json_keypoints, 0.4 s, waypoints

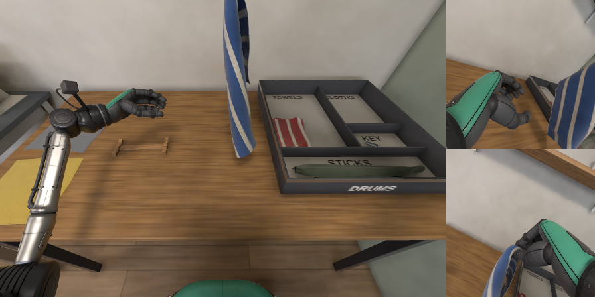R 556 -34 506, 42 29 -86, 89 5 45, 0, tips 16 42 125, 22 51 126, 3 46 124, -13 47 122, -28 49 110. L 565 185 226, 9 -94 -32, -99 -4 -14, 37, tips 15 -21 124, 21 -73 125, 4 -73 125, -12 -73 121, -28 -74 109. Base. Head 0 43. Camera 120 0 535, 67 0 -74, 0 -100 0
{"right": {"points": [505.1, -68.1, 609.3, 546.8, -34.0, 501.6, 564.6, -33.1, 510.7], "thumb": [15.8, 41.8, 124.5], "index": [22.5, 50.6, 125.8], "middle": [3.2, 45.8, 124.4], "ring": [-12.8, 47.3, 121.7], "little": [-27.9, 48.8, 109.6]}, "left": {"points": [554.8, 298.1, 265.4, 537.2, 183.8, 222.5, 593.3, 186.3, 230.3], "thumb": [14.8, -20.9, 124.2], "index": [21.1, -72.6, 125.2], "middle": [3.6, -72.6, 125.2], "ring": [-12.4, -73.2, 121.2], "little": [-27.6, -74.4, 108.9]}, "base": [0.0, 0.0, 0.000], "head": [-0.001, 0.749]}

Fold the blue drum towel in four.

{"right": {"points": [505.0, -76.0, 609.3, 538.6, -33.8, 501.6, 555.8, -29.2, 510.7], "thumb": [17.7, 63.6, 115.0], "index": [19.4, 36.8, 120.1], "middle": [4.8, 40.6, 122.1], "ring": [-12.8, 47.6, 121.7], "little": [-27.8, 49.5, 109.6]}, "left": {"points": [559.6, 308.7, 266.4, 537.9, 193.9, 226.9, 594.1, 195.0, 233.7], "thumb": [14.9, -20.6, 124.2], "index": [20.4, -73.3, 124.7], "middle": [4.2, -73.3, 124.7], "ring": [-12.4, -73.3, 121.2], "little": [-28.1, -73.7, 109.4]}}
